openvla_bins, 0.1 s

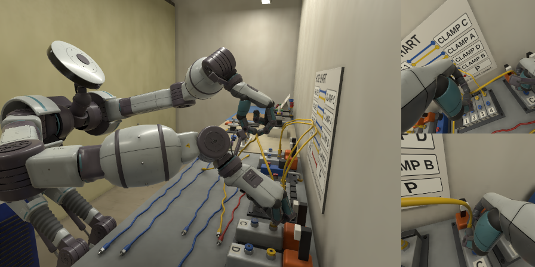R 189 217 638, 36 81 47, 59 19 -78, 0, tips 25 43 134, 27 70 136, 9 55 78. L 178 3 776, 7 97 21, -97 1 26, 0, tips 25 -48 134, 28 -66 137, 9 -56 79. Base. Camera 433, 1 -97 -22

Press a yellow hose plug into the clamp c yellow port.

128 128 128 128 128 128 0 128 128 128 128 128 128 128 128 128 128 128 128 128 128 128 0 128 128 128 128 128 128 128 128 128 128 128 128
